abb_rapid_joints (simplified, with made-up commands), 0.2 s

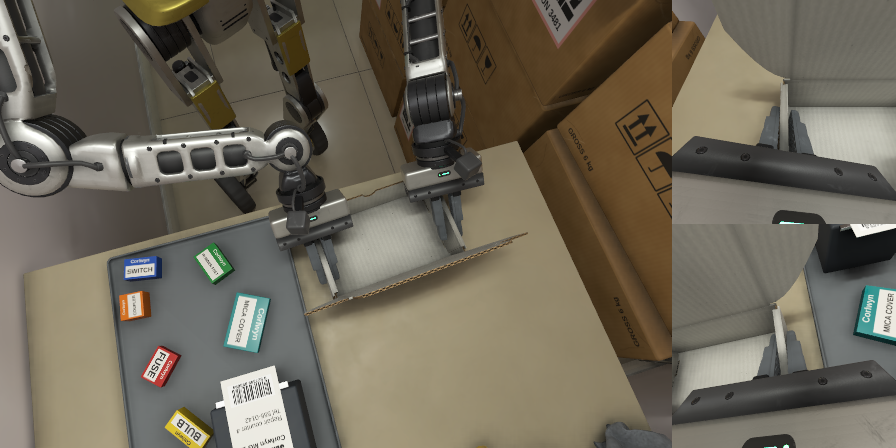R joints 41 33 -72 95 -1 -79 90, 534 -196 44, 70 -29 -65, -39 -92 0, 10. L joints 39 7 -51 67 11 -44 16, 615 -2 44, 71 -29 -64, -50 -85 -18, 14. Torso joints 466. Base. Camera 607 -250 642, -20 19 -96, 67 74 1
T_ROB_R: MoveAbsJ [41.0,33.0,-71.6,95.5,-0.9,-78.5,89.6], v10, fine, tool0;
T_ROB_R: g_MoveTo 9.8;
T_ROB_L: MoveAbsJ [38.9,7.0,-51.5,67.5,11.0,-43.8,16.4], v10, fine, tool0;
T_ROB_L: g_MoveTo 13.8;
Set_torso [466.3];
Set_base [0.0,0.0,0.0];

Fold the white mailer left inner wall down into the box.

T_ROB_R: MoveAbsJ [41.0,32.8,-71.6,95.3,-1.0,-78.7,89.7], v10, fine, tool0;
T_ROB_R: g_MoveTo 9.5;
T_ROB_L: MoveAbsJ [37.8,6.6,-49.8,67.6,10.6,-43.5,18.8], v40, fine, tool0;
T_ROB_L: g_MoveTo 6.8;
Set_base [-0.1,0.0,0.0];
